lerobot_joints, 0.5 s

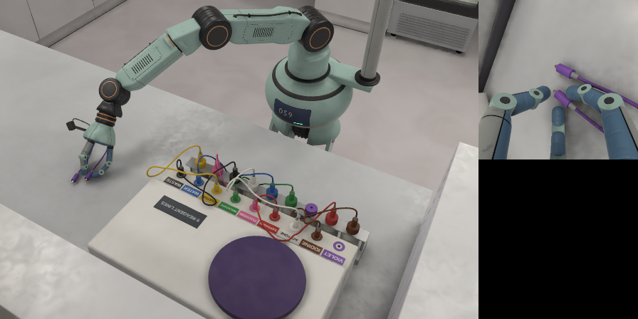R joints 35 65 51 64 36 94, 724 -376 23, 74 7 -67, -66 -6 -75, 24, tips 0 -20 147, 18 10 147, -17 10 146. Torso joints 298. Base. Camera 1347 487 1027, -62 -35 -70, -49 87 1
{"j1.pos": 35.2, "j2.pos": 65.2, "j3.pos": 50.7, "j4.pos": 64.4, "j5.pos": 35.6, "j6.pos": 93.8, "grip.pos": 17, "thumb_x.pos": 0.0, "thumb_y.pos": -20.1, "thumb_z.pos": 146.7, "index_x.pos": 17.8, "index_y.pos": 10.1, "index_z.pos": 146.9, "middle_x.pos": -17.3, "middle_y.pos": 9.9, "middle_z.pos": 146.5, "t1.pos": 298.2, "forward.pos": 0.0, "left.pos": 0.0, "turn_left.pos": 0.0}

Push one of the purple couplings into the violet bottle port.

{"j1.pos": 35.2, "j2.pos": 65.7, "j3.pos": 50.6, "j4.pos": 64.9, "j5.pos": 35.4, "j6.pos": 93.2, "grip.pos": 13, "thumb_x.pos": 0.0, "thumb_y.pos": -20.0, "thumb_z.pos": 146.6, "index_x.pos": 10.6, "index_y.pos": 6.6, "index_z.pos": 147.5, "middle_x.pos": -11.3, "middle_y.pos": 6.9, "middle_z.pos": 147.2, "t1.pos": 298.2, "forward.pos": 0.0, "left.pos": 0.0, "turn_left.pos": 0.0}
